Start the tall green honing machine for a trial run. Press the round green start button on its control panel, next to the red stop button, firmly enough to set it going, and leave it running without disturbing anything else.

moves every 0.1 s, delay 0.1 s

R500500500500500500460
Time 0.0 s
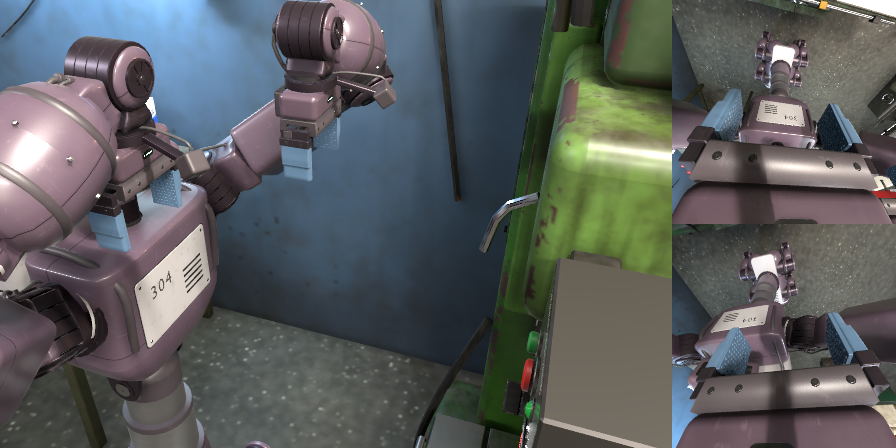C532 R436595407501600501464501407094e402588338 L486594448500600499464499407094e506587523

R507501498499499497460
R518503496498498492460
R530507492497498488460
R541511488497497484460e505509495
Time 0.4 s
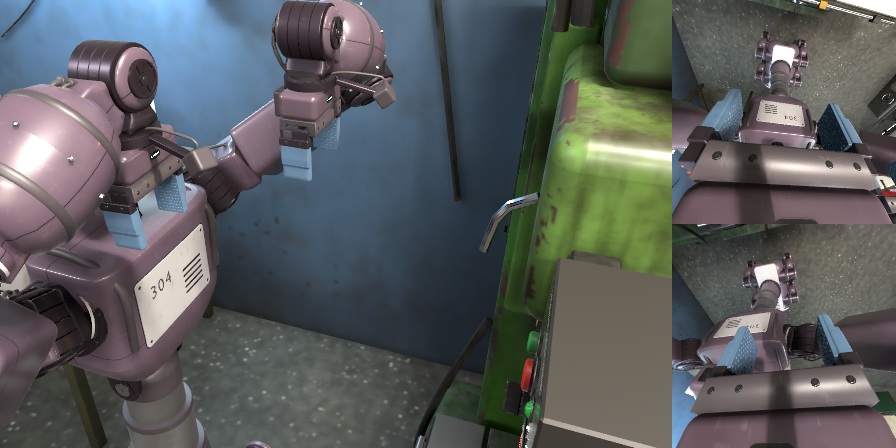C532 R441595406508600499466502406068e403588337 L486594448500600499464499407094e506587523

R547512485496497483460e505510494
R550511485496497482460e508511494
R551511486496496482460e509512494
R552511485496496482471e508513494
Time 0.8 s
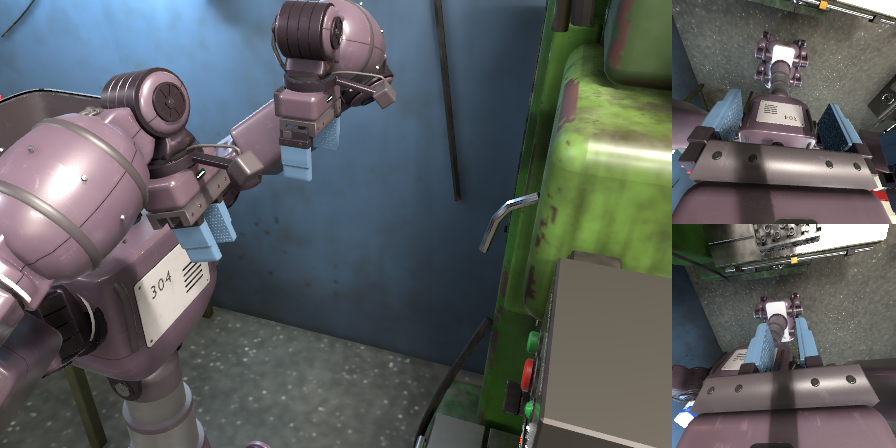C532 R461600400532595495471504405022e407592335 L485594448500600499464499407094e506587523

R552510484496497482500e507514494
R552509484496497481500
R553508484496497481500
R555507486496496482500
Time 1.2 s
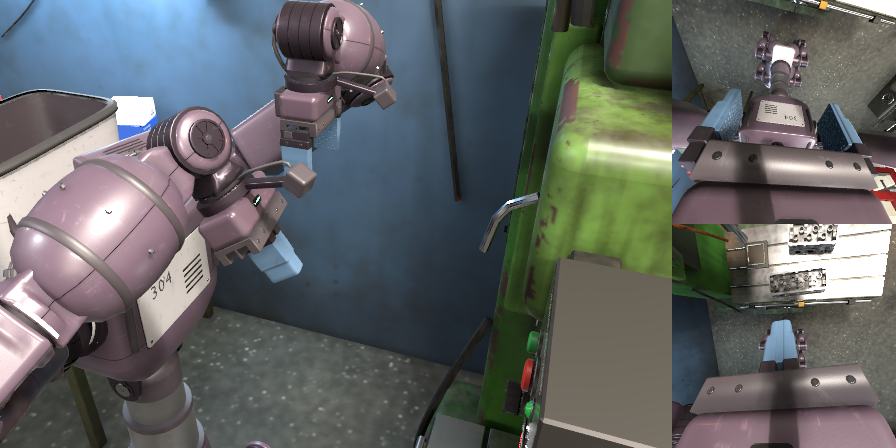C532 R483604393556583491477506403000e410598333 L486594448500600499464499407094e506587523

R555508487495496482500
R554509486495497481500e511515496
R552510486496497481500
R550511487496496482500
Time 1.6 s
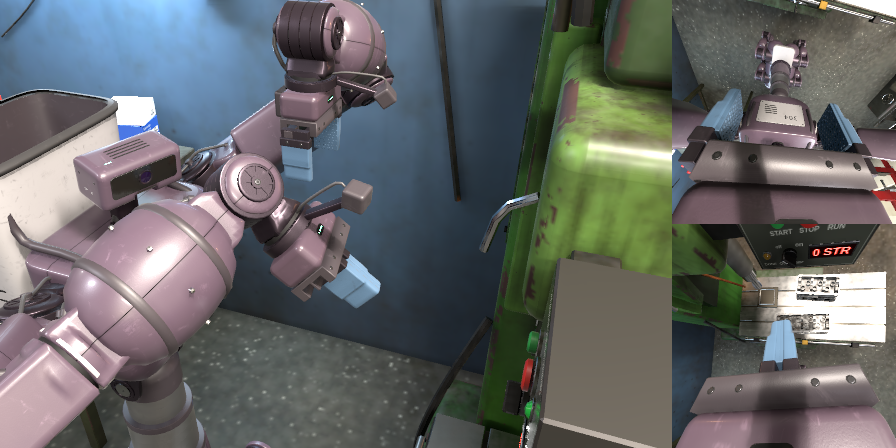C532 R506608387575565489483504402000e416605331 L486594448500600499464499407094e506587523

R547511489496496482500
R543509490496497482500
R535505492497497484500
R526502493497497487500
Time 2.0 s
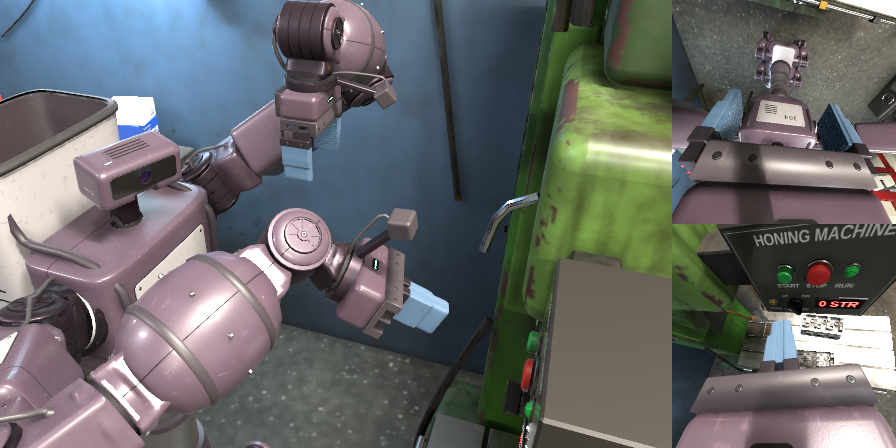C532 R525612383589544490489502401000e422613330 L486594448500600499464499407094e506587523

R516501496498498491500
hold
hold
hold
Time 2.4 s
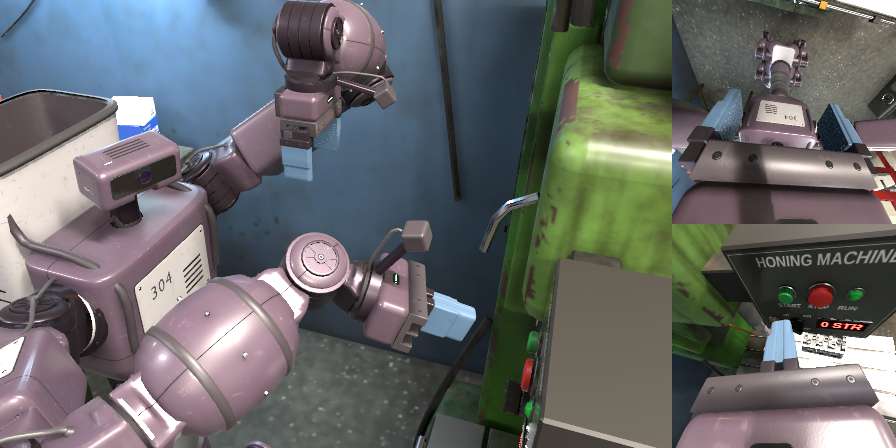C532 R531612381594534492491500400000e425617329 L486594448500600499464499407094e506587523

R512510500
R525520500
R534525500
R534520498
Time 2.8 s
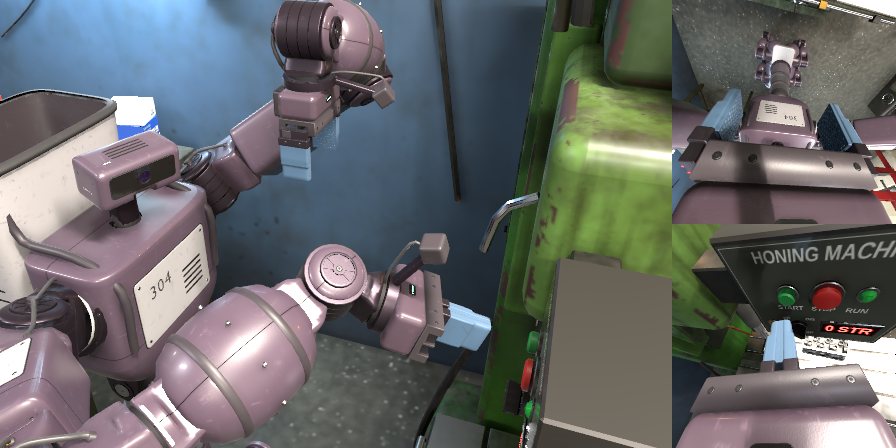C532 R537617381594534492491501400000e428619330 L486594448500600499464499407094e506587523

R525511497
R515503496
R509499496
R508499496
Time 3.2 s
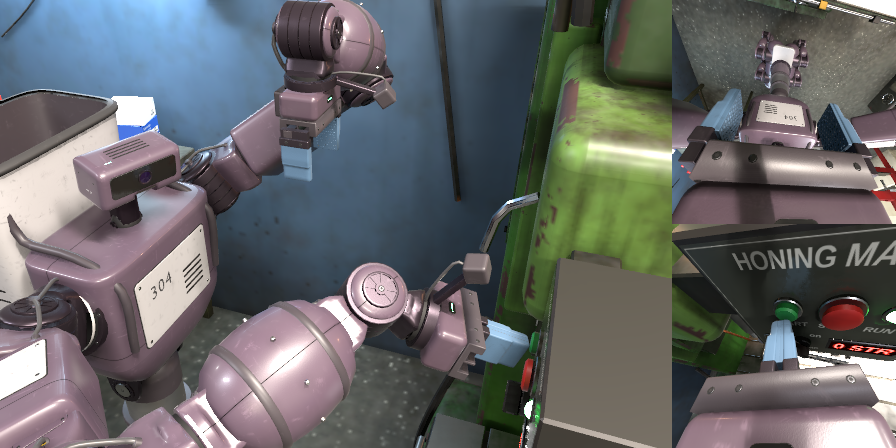C532 R547621380594534492491501400000e435623333 L485594448500600499464499407094e506587523

R506499497
hold
hold
hold
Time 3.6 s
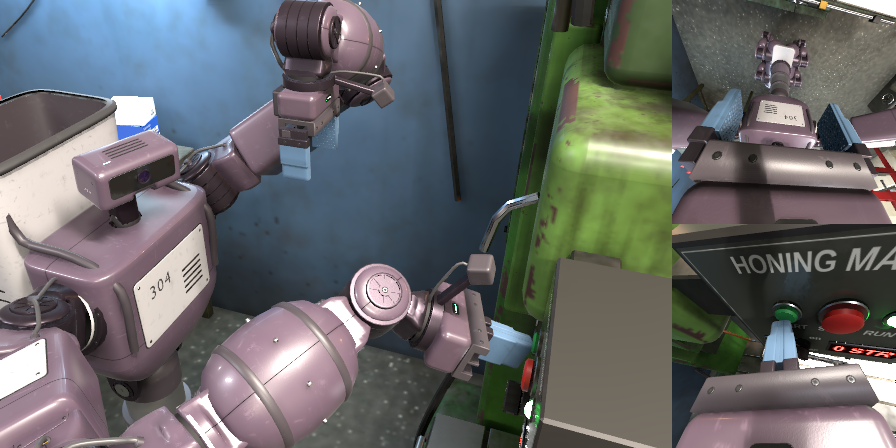C532 R548621380594534492491501400000e436623334 L485594448500600499464499407094e506587523

hold
hold
R503499498
R495498500e495495498
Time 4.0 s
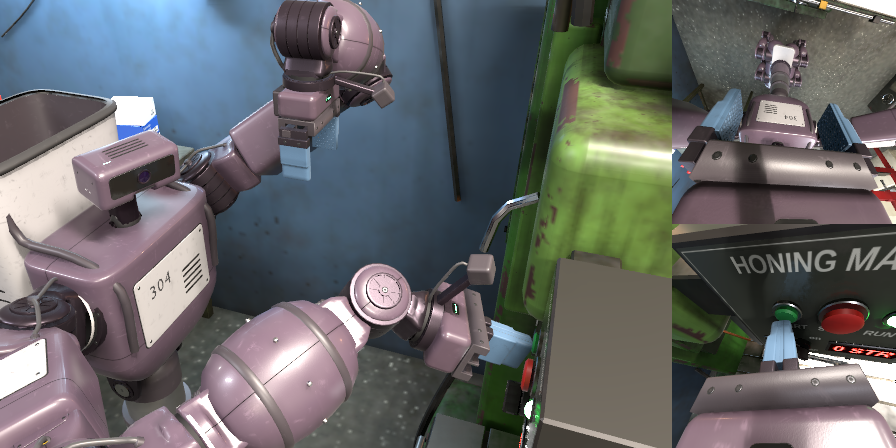C532 R548621380594534492491501400000e436623334 L485594448500600499464499407094e506587523

R484496503500501500540
R468492507500500500540
R457489509500500500540
R455487508500500500540
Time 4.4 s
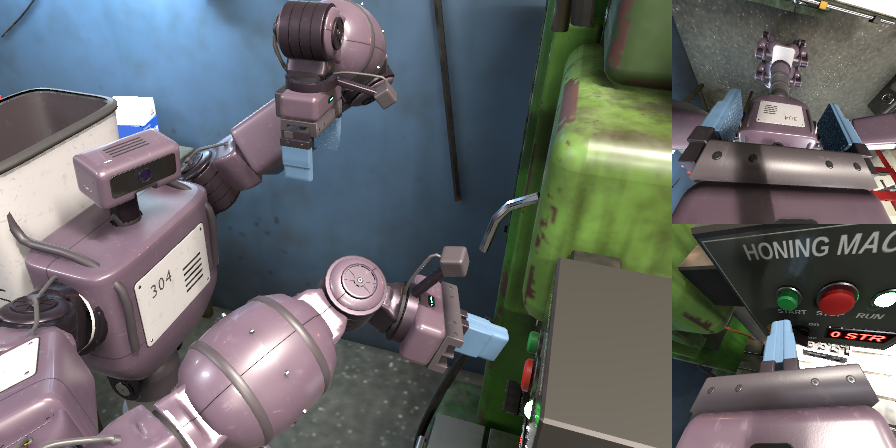C532 R538619382594534492491501400000e432621332 L486594448500600499464499407094e506587523

R458489506500500500540
R466491505500500500540
R475493504500500500540
R487496503500500500540
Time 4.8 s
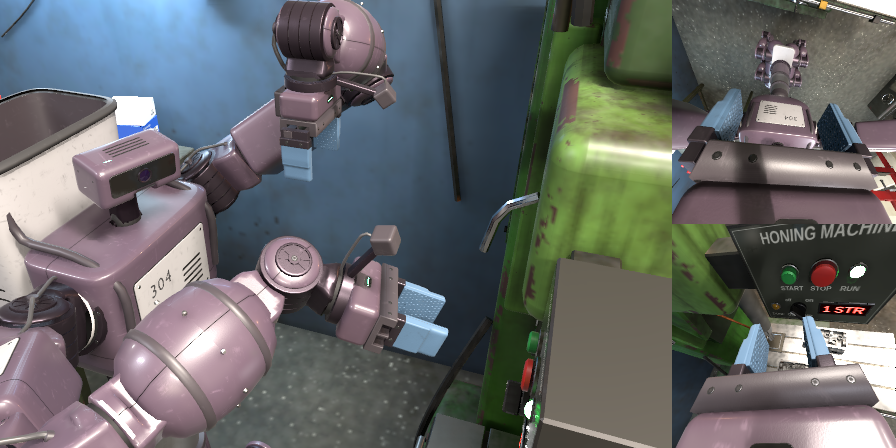C532 R522615384594534492491501400052e421617328 L486594448500600499464499407094e506587523

R496499501500500500535
hold
hold
hold
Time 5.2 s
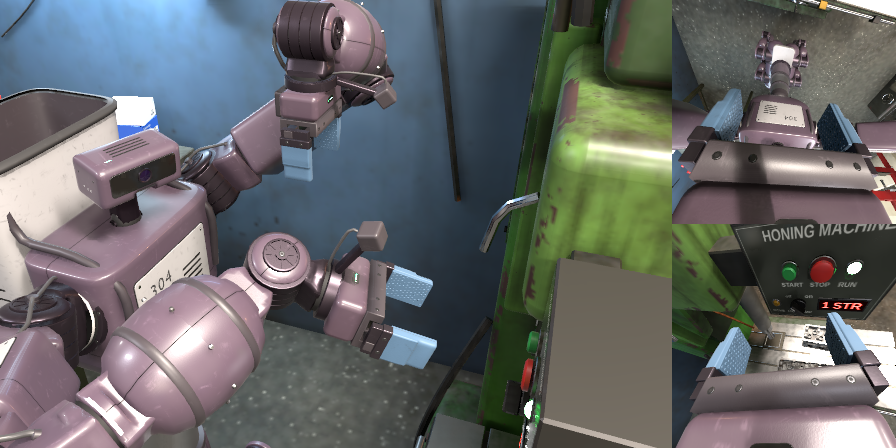C532 R520614385594534492491501400094e419617327 L486594448500600499464499407094e506587523

hold
hold
hold
hold
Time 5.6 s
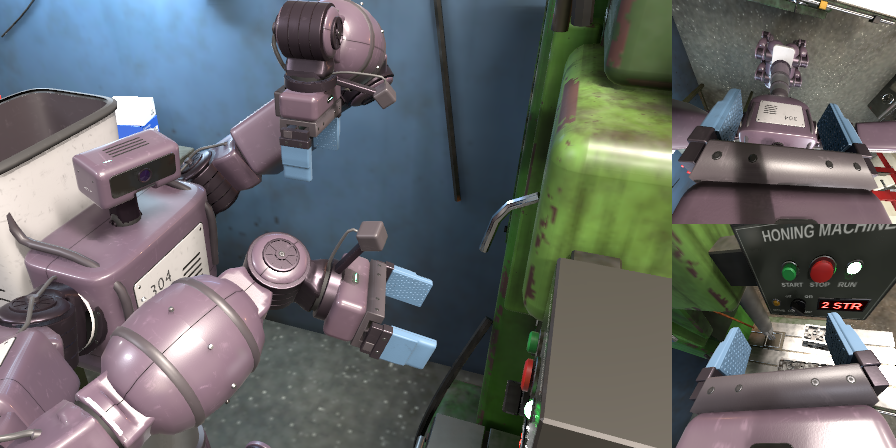C532 R520614385594534492491501400094e419617327 L486594448500600499464499407094e506587523

hold
hold
hold
hold
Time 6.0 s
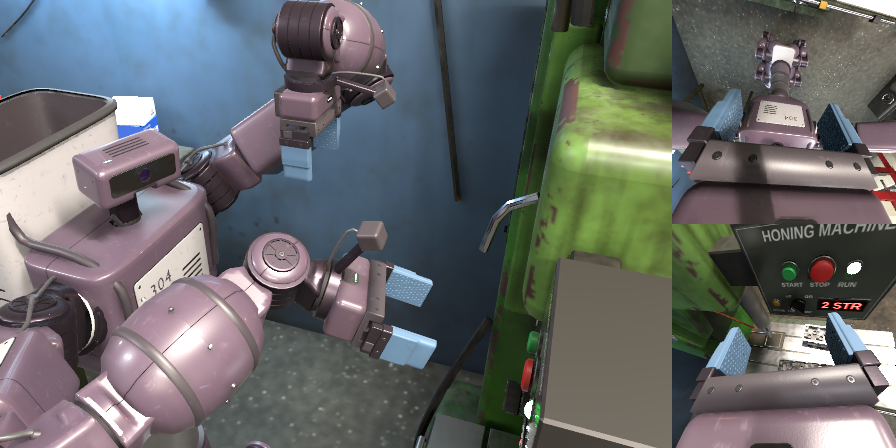C532 R520614385594534492491501400094e419617327 L486594448500600499464499407094e506587523

hold
hold
hold
hold
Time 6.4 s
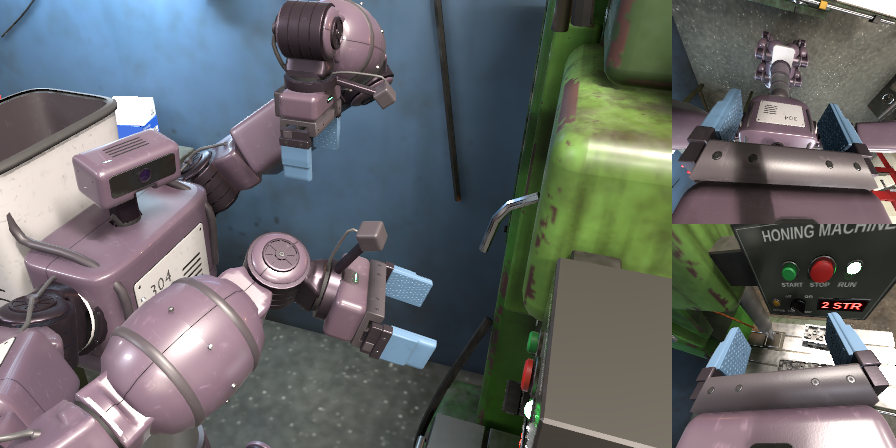C532 R520614385594534492491501400094e419617327 L486594448500600499464499407094e506587523

hold
hold
hold
hold
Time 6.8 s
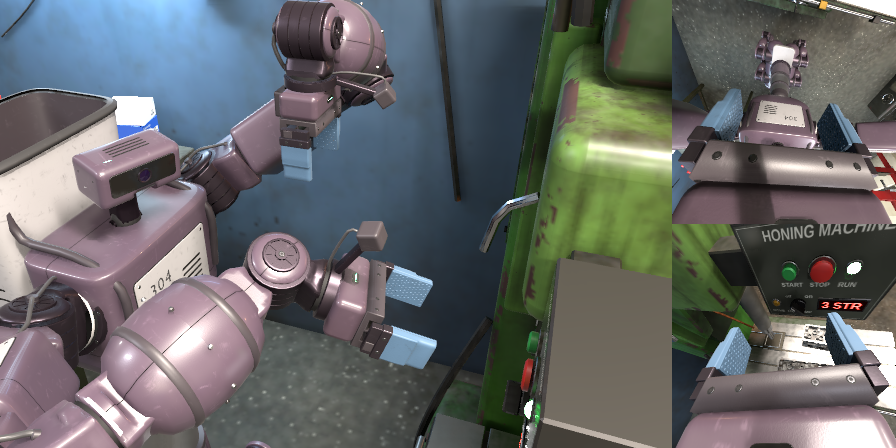C532 R520614385594534492491501400094e419617327 L486594448500600499464499407094e506587523

hold
hold
hold
hold
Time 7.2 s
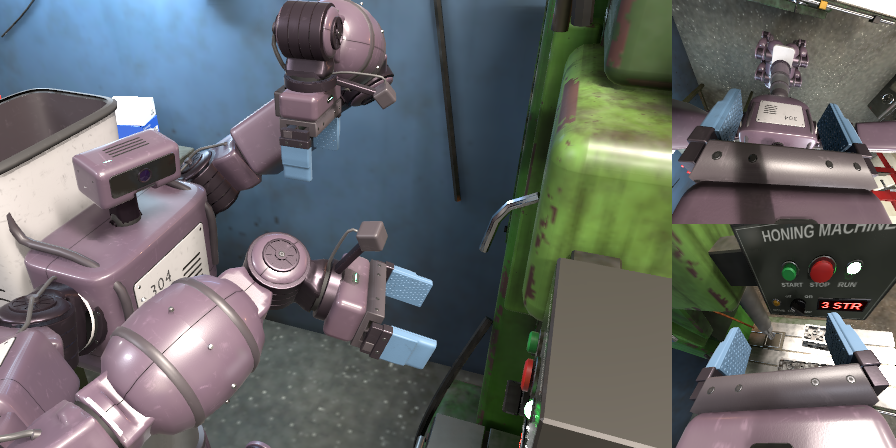C532 R520614385594534492491501400094e419617327 L486594448500600499464499407094e506587523

hold
hold
hold
hold
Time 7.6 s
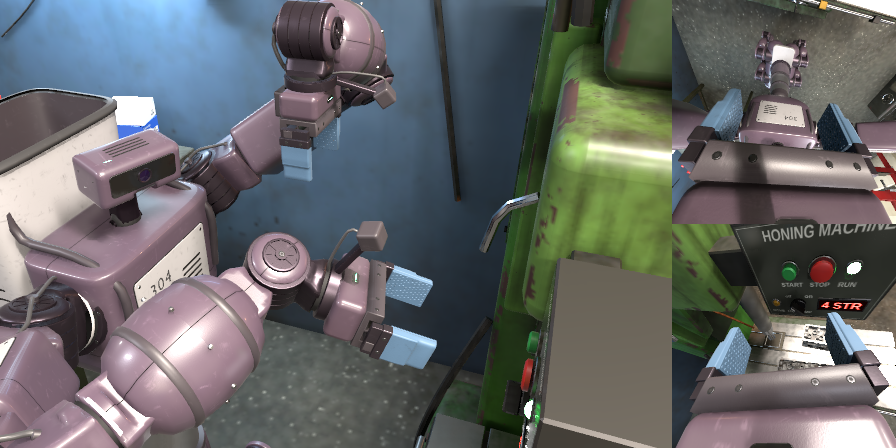C532 R520614385594534492491501400094e419617327 L486594448500600499464499407094e506587523

hold
hold
hold
hold
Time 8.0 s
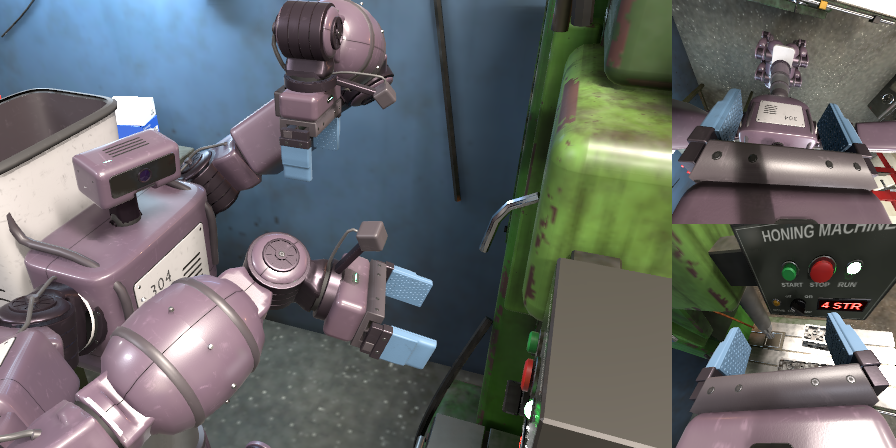C532 R520614385594534492491501400094e419617327 L486594448500600499464499407094e506587523

done
